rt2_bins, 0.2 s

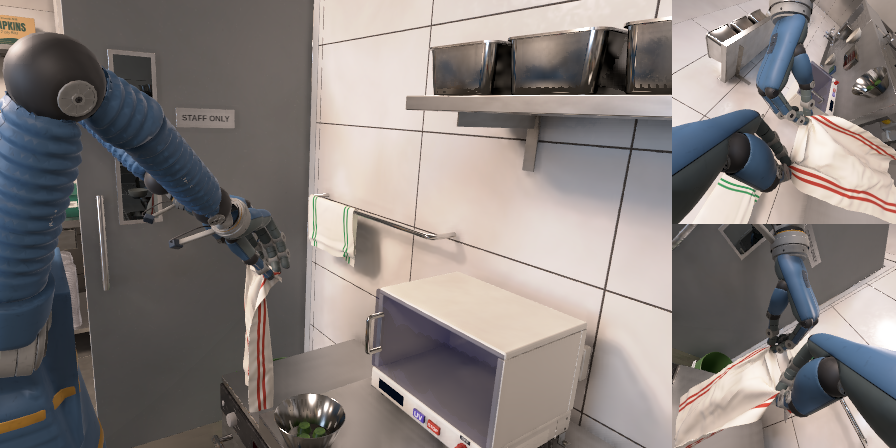R 585 -100 452, 50 0 -87, 49 83 28, 0, tips 28 69 198, 37 91 200, 7 83 201, -22 80 194. L 594 62 453, 50 0 -87, -58 75 -33, 0, tips 28 -74 196, 37 -98 199, 7 -75 197, -22 -83 193. Camera 90 -1157 859, 54 81 -23, 84 -54 4

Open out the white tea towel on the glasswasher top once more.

0 128 128 128 128 128 128 255 128 128 128 128 128 128 128 128 128 128 128 128 128 128 128 128 128 128 255 128 128 128 128 128 128 128 128 128 128 128 128
